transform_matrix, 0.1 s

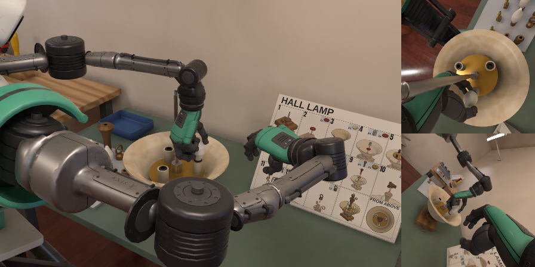R 490 -340 992, 34 47 -81, 0 87 50, 28, tips 15 25 124, 24 68 125, 6 69 125, -10 40 66, -21 39 60. L 526 -113 920, 55 -13 -82, 79 -22 57, 36, tips 15 -21 125, 25 -72 125, 6 -72 124, -10 -43 56, -22 -42 51. Base. Camera -200 -813 1504, 64 61 -47, 69 -72 1
right matrix: -0.939 0.001 0.345 0.490 0.174 0.865 0.471 -0.340 -0.298 0.502 -0.812 0.992; gripper: 0.028; thumb: 0.015 0.025 0.124; index: 0.024 0.068 0.125; middle: 0.006 0.069 0.125; ring: -0.010 0.040 0.066; little: -0.021 0.039 0.060
left matrix: 0.255 0.792 0.554 0.526 0.967 -0.221 -0.130 -0.113 0.020 0.569 -0.822 0.920; gripper: 0.036; thumb: 0.015 -0.021 0.125; index: 0.025 -0.072 0.125; middle: 0.006 -0.072 0.124; ring: -0.010 -0.043 0.056; little: -0.022 -0.042 0.051
base: 0.000 0.000 0.000

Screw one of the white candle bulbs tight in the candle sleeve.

right index: 0.024 0.067 0.125
left matrix: -0.180 0.827 0.532 0.526 0.982 0.183 0.048 -0.113 -0.057 0.532 -0.845 0.920; gripper: 0.041; thumb: 0.016 -0.017 0.125; index: 0.025 -0.075 0.125; middle: 0.006 -0.075 0.124; little: -0.021 -0.041 0.051
